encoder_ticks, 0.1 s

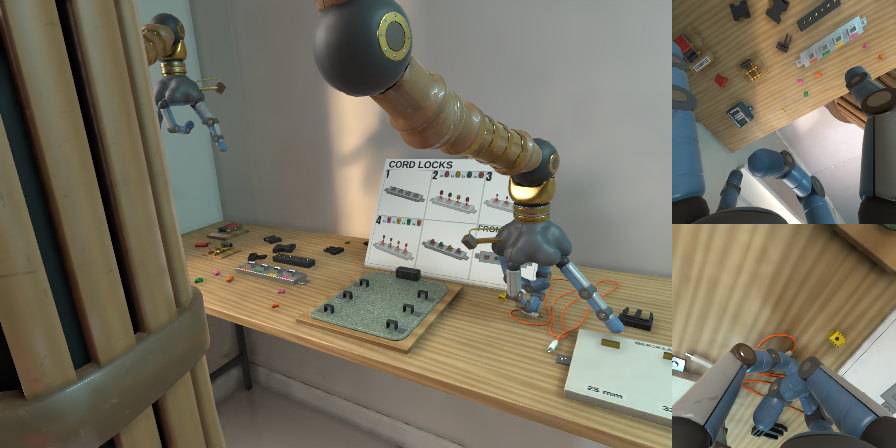R joints 34 5 -2 65 0 -67 -1, 483 -488 17, 5 -3 -100, 86 -52 5, 0, tips 0 -3 171, -26 0 113, 0 11 178, -146 0 157. L joints 8 9 4 106 -1 -115 78, 578 340 344, 0 0 -100, 0 -100 0, 195, tips 0 110 179, 144 0 159, 0 -110 179, 26 0 114. Torso joints 725. Base. Camera -325 -431 419, 89 36 -27, 36 -93 -8
2430,2106,2024,2785,2052,1289,2041,0,0,-3,171,-26,0,113,0,11,178,-146,0,157,2140,2154,2091,3255,2041,736,2935,195,0,110,179,144,0,159,0,-110,179,26,0,114,725,0,0,2048

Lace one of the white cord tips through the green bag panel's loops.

2428,2099,2020,2792,2053,1294,2007,0,0,-3,172,-26,0,113,2,10,177,-146,0,157,2140,2155,2091,3255,2041,736,2935,195,0,110,179,146,0,158,0,-110,179,26,0,114,725,0,0,2048
